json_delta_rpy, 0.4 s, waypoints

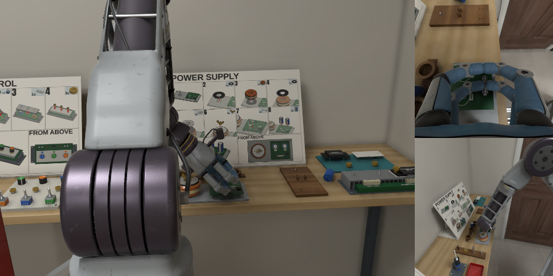R 809 125 36, 40 -60 -70, -83 -56 1, 0, tips 18 -6 129, 18 4 129, -18 10 131, -18 -7 130. Base. Camera -15 -300 476, 81 49 -32, 51 -86 -2

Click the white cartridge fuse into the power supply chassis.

{"arm": {"position": {"x": 0.3, "y": 0.0, "z": -9.6}, "rotation": {"roll": -0.1, "pitch": 0.0, "yaw": 0.0}, "thumb": {"thumb_x": 0.1, "thumb_y": 11.5, "thumb_z": -7.7}, "index": {"index_x": 0.0, "index_y": -18.4, "index_z": -13.6}, "middle": {"middle_x": 0.0, "middle_y": -21.8, "middle_z": -15.1}, "ring": {"ring_x": 0.0, "ring_y": 21.1, "ring_z": -15.5}}, "base": {"forward": -0.2, "left": -0.1, "turn_left": 0.0}}
